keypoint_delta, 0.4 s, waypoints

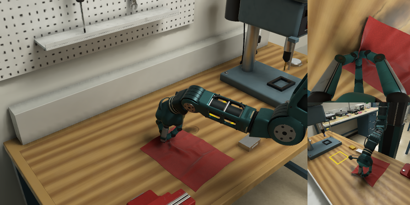R 32 736 922, -15 97 16, 66 23 -72, 0, tips 0 -6 153, 7 4 151, -8 5 152. Camera 760, -1 54 84, 100 1 0

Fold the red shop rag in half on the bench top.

R522510476432448575483504519t500534474i464479465m537479464
